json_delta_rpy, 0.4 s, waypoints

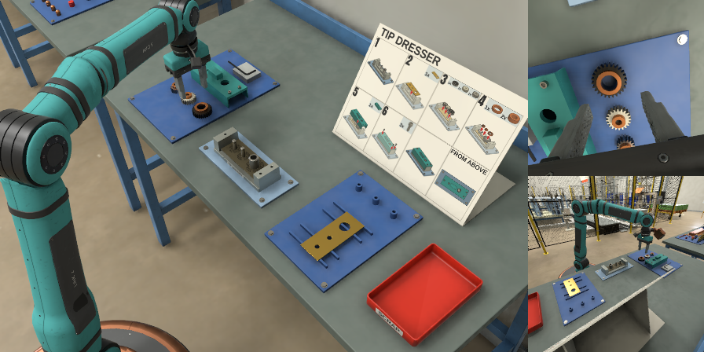R 731 118 91, 0 0 -100, -94 35 0, 59. Camera -177 -740 1018, 56 40 -72, 52 -85 -7

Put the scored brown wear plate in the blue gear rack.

{"arm": {"position": {"x": -72.2, "y": -153.2, "z": -0.1}, "rotation": {"roll": -0.1, "pitch": 0.3, "yaw": 0.0}, "grip": 0.60}}
